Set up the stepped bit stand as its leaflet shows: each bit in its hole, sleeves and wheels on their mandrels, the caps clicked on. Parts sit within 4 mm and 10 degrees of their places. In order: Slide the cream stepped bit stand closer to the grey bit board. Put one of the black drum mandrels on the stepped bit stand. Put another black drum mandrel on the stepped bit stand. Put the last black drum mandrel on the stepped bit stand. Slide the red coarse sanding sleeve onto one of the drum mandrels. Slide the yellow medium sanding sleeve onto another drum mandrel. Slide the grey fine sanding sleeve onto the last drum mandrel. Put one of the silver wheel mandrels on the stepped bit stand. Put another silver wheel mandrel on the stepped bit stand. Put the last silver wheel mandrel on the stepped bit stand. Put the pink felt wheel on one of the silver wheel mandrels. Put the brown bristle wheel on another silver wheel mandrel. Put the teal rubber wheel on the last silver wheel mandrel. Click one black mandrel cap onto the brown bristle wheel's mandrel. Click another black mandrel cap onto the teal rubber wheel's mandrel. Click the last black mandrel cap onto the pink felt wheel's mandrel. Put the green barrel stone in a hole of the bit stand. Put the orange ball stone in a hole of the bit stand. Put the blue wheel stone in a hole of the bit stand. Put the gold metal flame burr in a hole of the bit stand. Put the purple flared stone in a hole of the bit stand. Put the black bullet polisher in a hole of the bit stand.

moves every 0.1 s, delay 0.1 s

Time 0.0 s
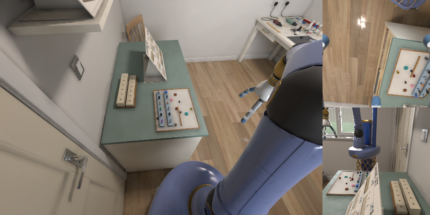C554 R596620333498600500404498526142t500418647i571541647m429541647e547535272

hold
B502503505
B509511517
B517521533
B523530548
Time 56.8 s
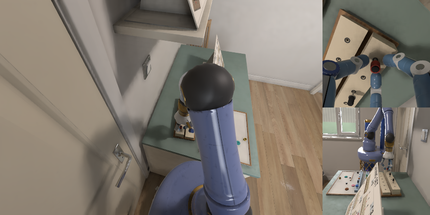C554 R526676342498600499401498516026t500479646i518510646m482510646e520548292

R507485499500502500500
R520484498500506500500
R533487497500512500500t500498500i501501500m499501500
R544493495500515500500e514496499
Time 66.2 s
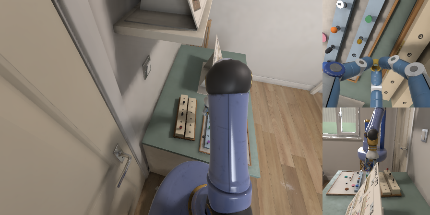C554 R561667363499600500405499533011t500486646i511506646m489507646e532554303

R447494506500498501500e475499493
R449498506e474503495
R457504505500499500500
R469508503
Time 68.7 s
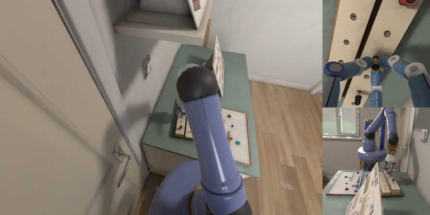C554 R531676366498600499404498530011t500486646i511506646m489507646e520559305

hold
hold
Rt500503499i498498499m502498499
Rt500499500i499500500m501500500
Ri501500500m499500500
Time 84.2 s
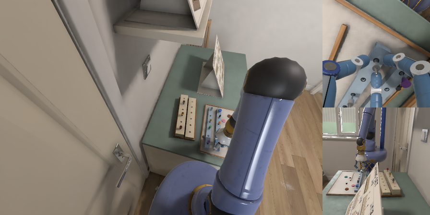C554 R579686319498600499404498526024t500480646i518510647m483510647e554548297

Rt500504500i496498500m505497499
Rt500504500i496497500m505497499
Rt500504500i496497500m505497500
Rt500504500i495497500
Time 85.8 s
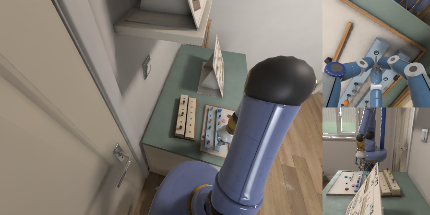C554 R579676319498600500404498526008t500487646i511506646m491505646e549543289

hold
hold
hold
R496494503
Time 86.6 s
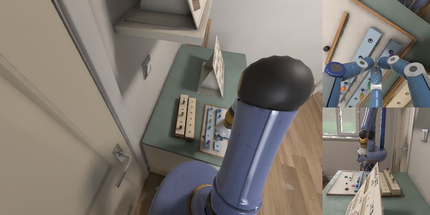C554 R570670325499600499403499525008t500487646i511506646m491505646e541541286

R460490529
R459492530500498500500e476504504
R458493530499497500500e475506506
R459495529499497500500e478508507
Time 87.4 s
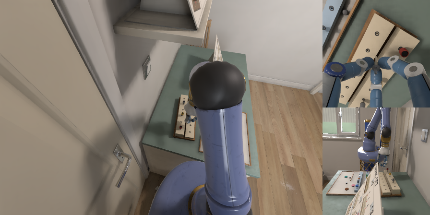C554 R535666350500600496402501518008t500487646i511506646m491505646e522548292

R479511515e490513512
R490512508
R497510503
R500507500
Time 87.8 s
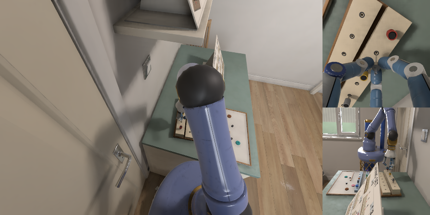C554 R529671355500600496402500517008t500487646i511506646m491505646e519552297

R500505500i495495497m505496497
hold
hold
hold
R501501499
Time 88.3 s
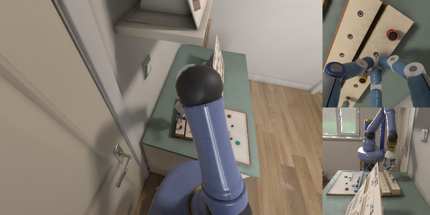C554 R529672355499600496402500517008t500487646i511505646m491505646e519553298

R501503499
R500504500
R500504500
R500503500
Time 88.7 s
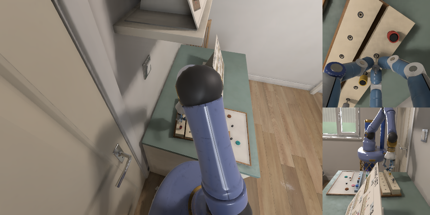C554 R529674355499600496402500517008t500487646i511505646m491505646e519554298

R500503500
R500503500
R500504500
R500505500
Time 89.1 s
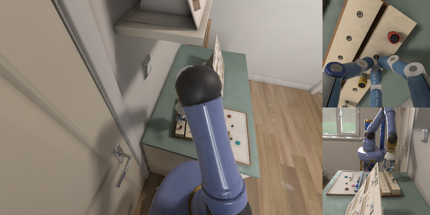C554 R529675355499600496402500517008t500487646i511505646m491505646e519554299

R501505500
R501505500
R500505500
R500503500
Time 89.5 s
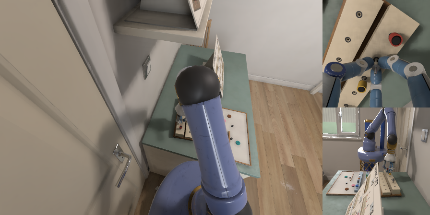C554 R529678355499600496402500517008t500487646i511505646m491505646e518556301

R500501500
hold
hold
Rt500503499i497498499m503498499
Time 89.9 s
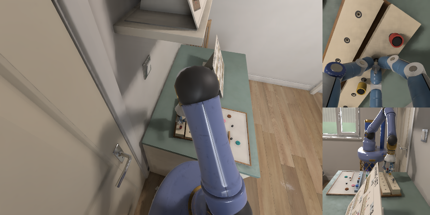C554 R529678355499600496402500517008t500487646i511506646m490505646e519556301

Rt500501500i499500500m501500500
Rt500499500i501500500m499500500
Rt500498500i501501500m499501500
Rt500498500i502501500m498501500
Rt500497500i503501500m497501500
Rt500496500i504502500m495503500
Ri503502500m495503500
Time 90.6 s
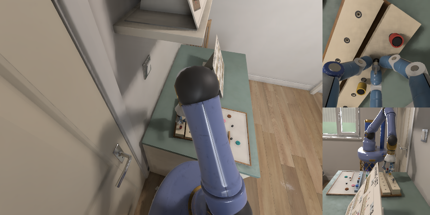C554 R529679355499600496402500517015t500483646i514507647m488507646e518556301

Ri502502500
hold
R500496500
R500487499
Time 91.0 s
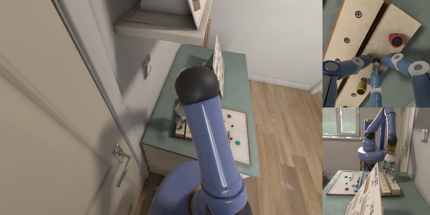C554 R529678355499600496402500517022t500481646i516509647m484509646e519555300

R504480499
R511478498
R523481495500499500500t500499500i501501500m499501500
R537488492
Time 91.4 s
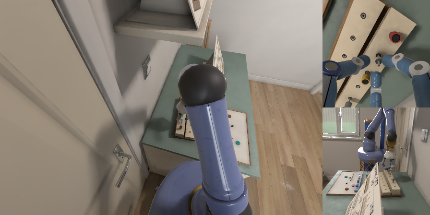C554 R532670354499600497401500517022t500481646i517509647m483509646e522550296

R547495490500499500500t500499500e520493498
R551500490501499500500e521496502
R552503490e524498504
R552505489500499500500e525500506
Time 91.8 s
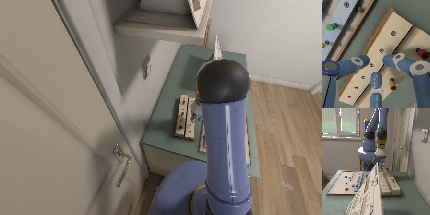C554 R553668350499600498401499516024t500480646i517510647m483510646e533548296

R552507490501499500500e526503507
R550510490501499500500e527505508
R547513490e527507510
R538515492e523509511
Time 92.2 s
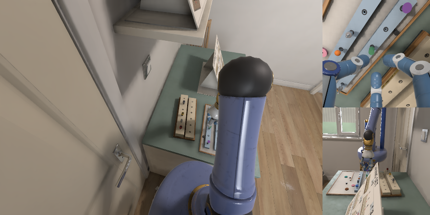C554 R576672345498600499401498514024t500480646i517510647m483510646e545550300

R526516495501500500500e518509510
R515514497
R506509498
R501504499
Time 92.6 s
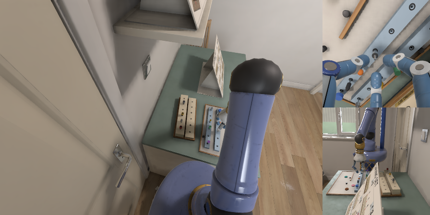C554 R585679343498600499401498514024t500480646i517510647m483510646e551553303

hold
hold
R500505500
R500511500
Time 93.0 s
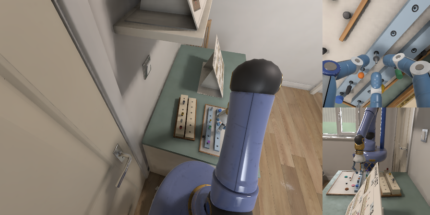C554 R586680343498600500401498514024t500480646i517510647m483510646e551554304

R500513500
R500511500
R500508500
R500506499
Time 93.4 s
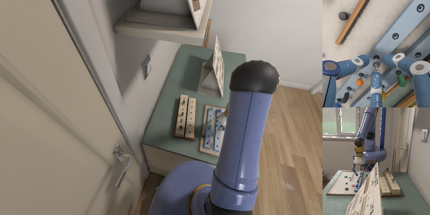C554 R586685343498600499401498514024t500480646i517510647m483510646e553557306

hold
hold
hold
Rt500505500i495497500m504498500
hold
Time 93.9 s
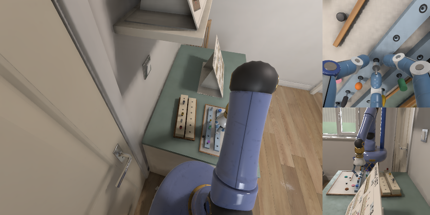C554 R586686343498600500401498514024t500480646i517510647m483510646e553557307

R500500500t500505500i495497500m504498500
Rt500505500i495497500m504498500
Rt500505500i495497500m504498500
Rt500505500i495497500m504497500
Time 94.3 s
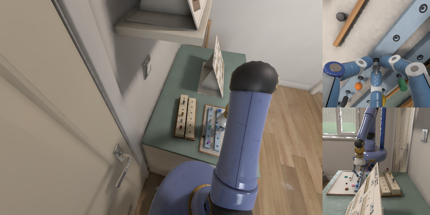C554 R586686343498600500401498514011t500487647i511506647m487507647e553557307

Rt500501500i498499499m501499500
Rt500503498i494497496m505497497
Rt500505496i492495494m508496495
Ri493496496m507496496
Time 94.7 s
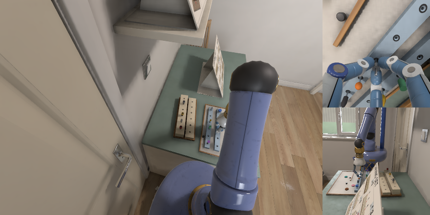C554 R586686343498600500401498514008t500488647i510506647m489506647e553557307

R500498500t500505498
R500495500
R500490500m506497497
R500484500
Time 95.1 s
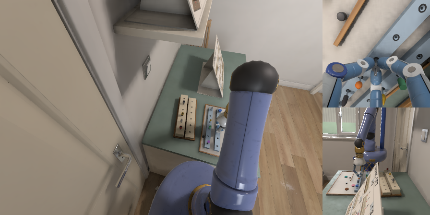C554 R586685343498600500401498514007t500488646i509505646m489506646e552556306

R500480500
R500480499t500504498i495497497m505498497
R500485499t500503498i496497498m504498498
R501493500
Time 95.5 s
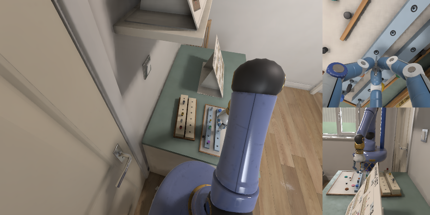C554 R586676343498600500401498514008t500488646i510505647m489506646e550551301

hold
hold
hold
R495494503
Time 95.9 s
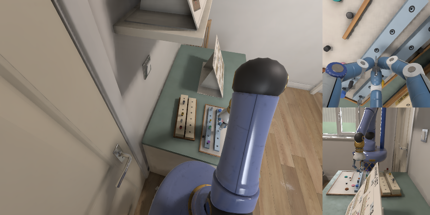C554 R586676343498600500401498514008t500488646i510505647m489507646e550551301

R490489507
R480487514e483498498
R470487521
R462487526500501500500
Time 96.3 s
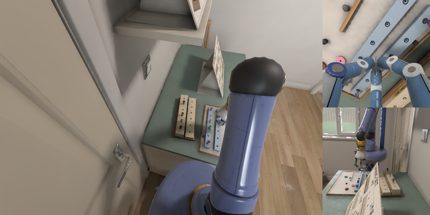C554 R579671347498600500401498514008t500488646i510505647m489507646e544550300

R459490526
R458492527
R457494529e477509507
R457496528500501500500e477511508
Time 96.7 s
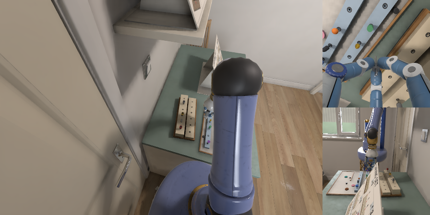C554 R561666359498600499401499515008t500488646i510505647m489507646e534552302

R457496528e479512508
R458499528500501501500t500504498i495497497e481514510
R460502527i494497497m505497497e482516512
R468507522t500505498m506496497
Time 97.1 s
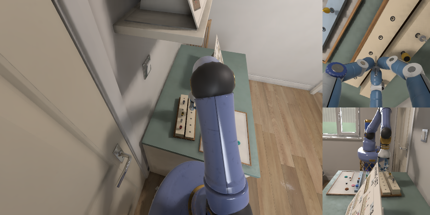C554 R542666372498600499401499516008t500488646i510505646m489507646e525559306

R477511515i494496497
R488512508
R495511503t500504498i495497497m505497497
R499508500t500503499i496498498m504498498
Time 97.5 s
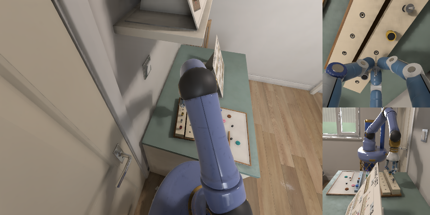C554 R533670378498600498401498516008t500488646i509505647m489506646e522564310

R501505500
hold
hold
hold
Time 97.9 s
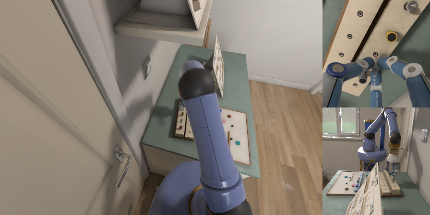C554 R533672378498600499401498516008t500488646i510505647m489506646e522564310

R500501499
R501504500
R501505500
R501505500
R500504500
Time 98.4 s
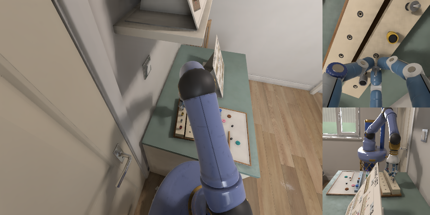C554 R534674378498600499401498516008t500488646i510505647m489506646e522565311

R500503500
R500503500
R500503500
R500504500
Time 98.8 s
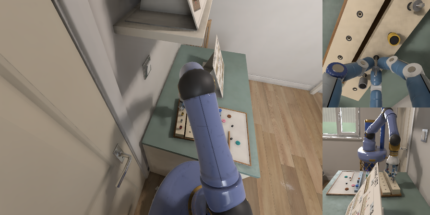C554 R534676378498600499401498516008t500488646i510505647m489506646e522566311

R500505500
R500505499
R500505499
R500504500
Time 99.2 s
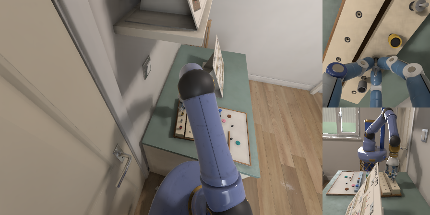C554 R534678378498600499401498516008t500488646i510505647m489506646e522567312

hold
Rt500504498i496497498m504497498
Rt500505498m505497498
Rt500505497i495496497m506496497
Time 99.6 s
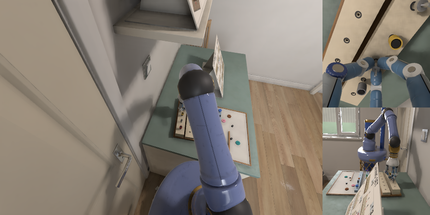C554 R534679378498600499401498516008t500488646i510505647m489506646e522567312

Rt500503499i497498499m503498499
Rt500499500i499500500m499500500
Ri501501500
Rt500498500i502501500m498501500
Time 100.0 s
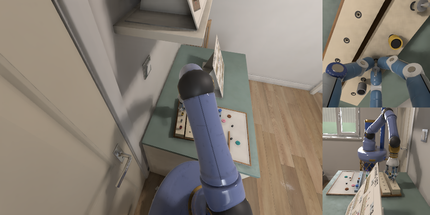C554 R534679378498600499401498516010t500487646i510506647m487507646e522567312

Rt500498500m498501500
Rt500497500i503501500m498502500
Rt500495500i506503500m496502500
Ri505503500m498502500
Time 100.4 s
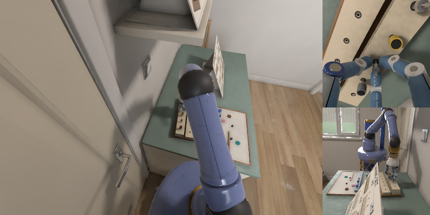C554 R534679378498600499401498516017t500484646i513507647m485508646e522567312

Rt500497500m498501500
hold
R500495500
R500487500
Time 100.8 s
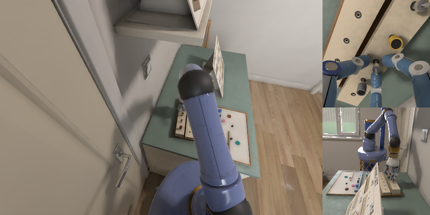C554 R534678378498600499401498516022t500481646i517509647m483509646e522567312

R503481500
R508478501500501500500
R518481502t500499500i501501500m499501500
R531488504500502500500e512498501
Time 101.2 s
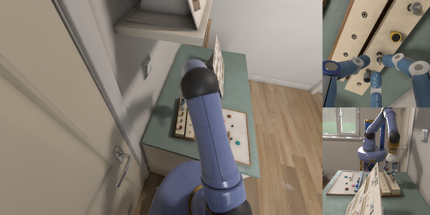C554 R538669378498600499402498517023t500480646i517509647m483510646e525563310

R542494505500503500500
R547499504500503500500
R549502504500503500500
R549505505
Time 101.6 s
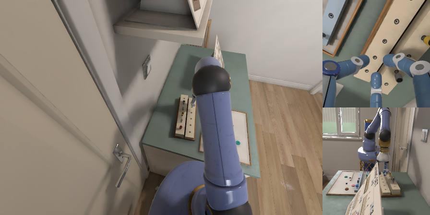C554 R558668380498600499402498522025t500480646i518510647m482510646e534564313

R548509505500502499500
R546511505500503499500e522516512
R540513504501503500500e520517511
R531516503501502500500
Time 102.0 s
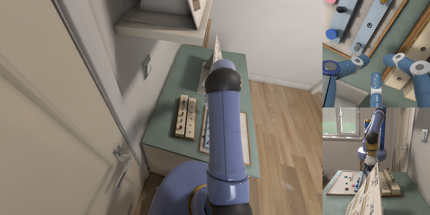C554 R577673382498600499403498525025t500480646i518510647m482510646e545571318

R520515502
R510513501
R504508500
R501503500
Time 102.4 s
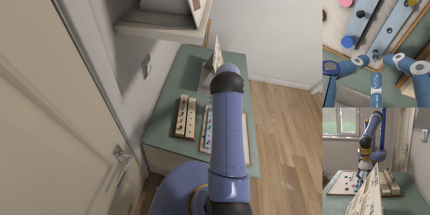C554 R583678383498600499403498526025t500480646i518510647m482510646e549575320

hold
hold
hold
R500505499
R500511499
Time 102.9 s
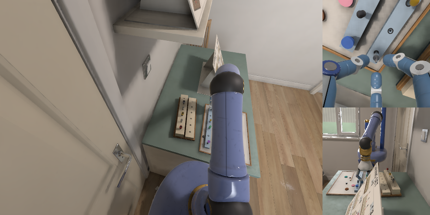C554 R583679383498600500403498526025t500480646i518510647m482510646e549576321

R500513500
R500513500
R500510499
R500506500
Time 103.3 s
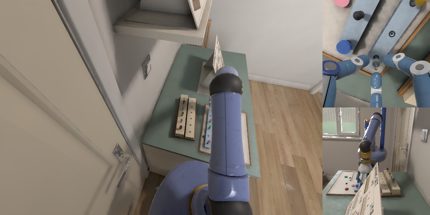C554 R583685383498600499403498526025t500480646i518510647m482510646e549578322

hold
R500500500
Rt500502500i497498500m502499500
Rt500505500i495497500m504498500
Rm504498500
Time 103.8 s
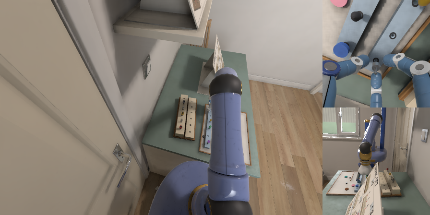C554 R583686383498600500403498526022t500481646i517509647m483510646e549579322

Rt500505500i495497499m504498500
Rt500505500i495497500m504497500
Rt500505500i495498500m504497500
Rt500505500i495498500m504497500
